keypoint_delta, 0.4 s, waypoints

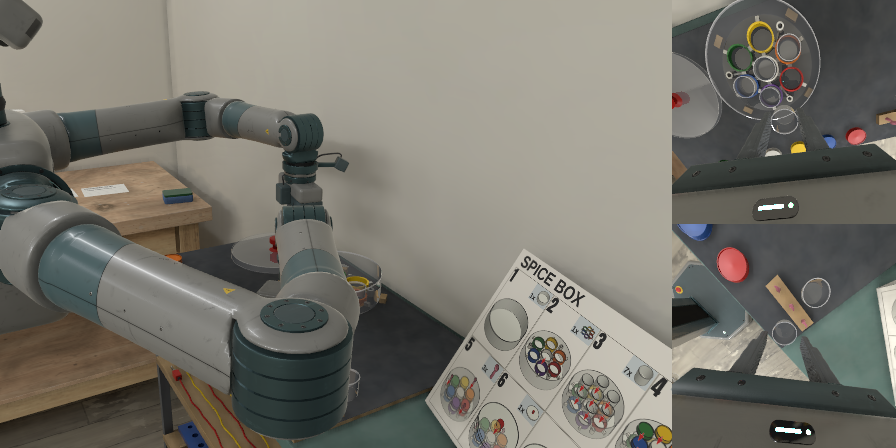R -37 575 807, 0 100 0, 96 0 -28, 61. L -66 521 1182, -2 100 0, 40 0 -92, 46. Base. Camera 646, 1 35 94, 100 -2 0

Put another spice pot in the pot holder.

R500500500 L610505575498500511506499492 B500500500
